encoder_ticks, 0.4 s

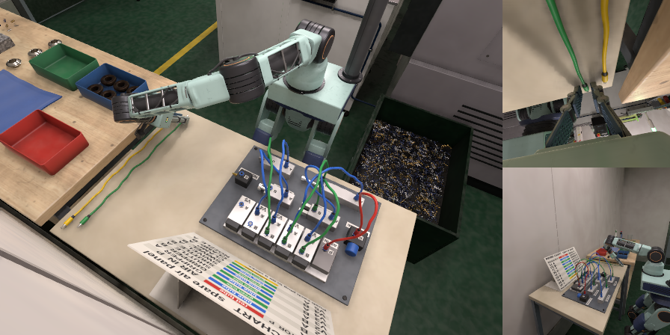R joints 3 77 -60 77 27 84 -60, 316 -347 884, -70 0 -72, 0 -100 0, 22. Torso joints 379. Base. Camera 860 223 1651, -51 -25 -82, -49 87 4
2086,2919,1366,2926,2350,3003,1364,22,379,0,0,2048

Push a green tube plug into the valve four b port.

2085,2915,1365,2931,2351,2999,1362,0,379,0,0,2048
